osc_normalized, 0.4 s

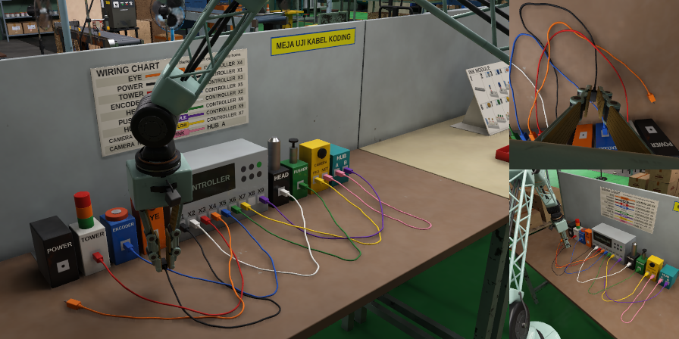R 613 -673 939, -3 -14 -99, 96 -26 1, 15. Base. Camera 1041 233 1540, -56 -74 -37, -79 61 -2

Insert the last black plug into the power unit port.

[0.416, -0.279, 0.199, -0.003, -0.010, 0.159, 1.00, 0.000, 0.000, 0.000]
